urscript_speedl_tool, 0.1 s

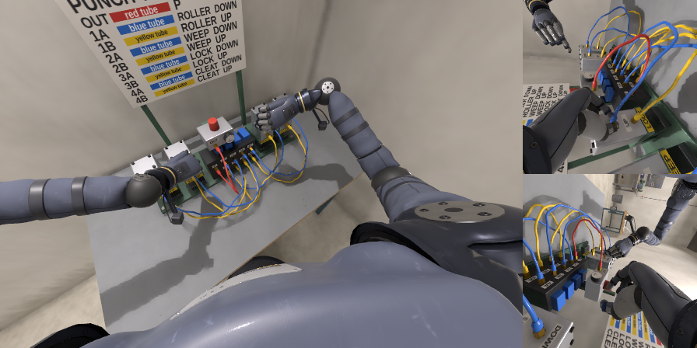R -5 411 470, -71 50 49, -57 0 -82, 12, tips 15 28 124, 15 66 125, 7 44 75, -10 40 66, -21 39 60. L -249 496 326, -41 75 53, -79 0 -61, 0, tips 17 -36 124, 16 -58 125, 6 -45 63, -10 -43 56, -22 -42 51. Base. Camera 701, 0 85 53, 100 0 0

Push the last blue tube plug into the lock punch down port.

speedl(in_tool([0.000, 0.000, 0.000, 0.00, 0.00, 0.00]), a=5) # right
rq_move(225) # right
set_thumb([0.000, 0.000, 0.000]) # right
set_index([0.000, 0.000, 0.000]) # right
set_middle([0.000, 0.000, 0.000]) # right
set_ring([0.000, 0.000, 0.000]) # right
set_little([0.000, 0.000, 0.000]) # right
speedl(in_tool([0.024, -0.003, -0.021, 0.00, 0.00, 0.00]), a=5) # left
rq_move(255) # left
set_thumb([-0.003, 0.001, 0.010]) # left
set_index([0.000, 0.000, 0.000]) # left
set_middle([0.000, 0.000, 0.000]) # left
set_ring([0.000, 0.000, 0.000]) # left
set_little([0.000, 0.000, 0.000]) # left
set_base([0.000, 0.000, 0.00])
